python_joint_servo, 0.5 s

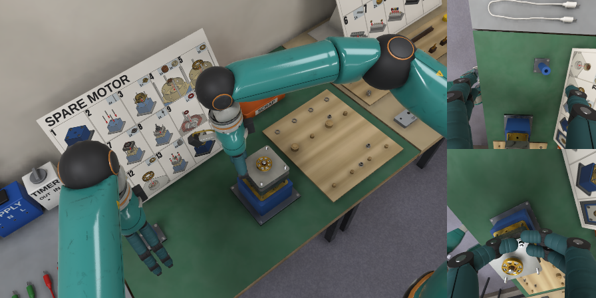R joints 134 36 -85 65 110 -99 95, 566 -20 126, -8 -5 -100, 79 -61 -3, 6, tips 0 -13 129, 12 7 129, -12 13 132. L joints 132 64 -82 73 -73 101 25, 596 225 172, 0 0 -100, 97 -25 0, 126, tips 0 76 146, 12 -74 147, -12 -74 147. Torso joints 356. Base. Camera 277 262 778, 44 -36 -82, -75 -65 -11
right.servo_j([2.340, 0.634, -1.476, 1.128, 1.927, -1.720, 1.658])
right.gripper.move(0.006)
right.move_thumb(0.000, -0.013, 0.129)
right.move_index(0.012, 0.007, 0.129)
right.move_middle(-0.012, 0.013, 0.132)
left.servo_j([2.300, 1.115, -1.427, 1.283, -1.279, 1.763, 0.440])
left.gripper.move(0.126)
left.move_thumb(0.000, 0.076, 0.146)
left.move_index(0.012, -0.074, 0.147)
left.move_middle(-0.012, -0.074, 0.147)
torso.move(0.356)
base.move(0.000, 0.000, 0.000)

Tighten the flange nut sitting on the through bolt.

right.servo_j([2.296, 0.638, -1.382, 1.159, 1.864, -1.766, 0.748])
right.gripper.move(0.008)
right.move_index(0.012, 0.012, 0.130)
right.move_middle(-0.012, 0.012, 0.131)
